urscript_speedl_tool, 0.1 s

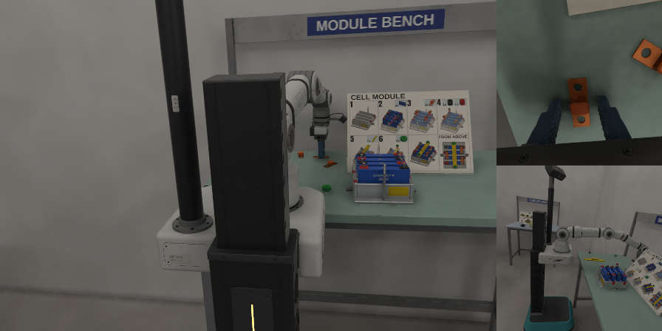R 268 516 1686, 0 100 -1, -24 -1 -97, 43. Base. Camera 532, -2 31 95, 100 6 0

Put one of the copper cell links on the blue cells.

speedl(in_tool([0.001, 0.003, 0.006, 0.00, 0.03, 0.00]), a=5)
rq_move(242)
set_base([0.000, 0.000, 0.00])
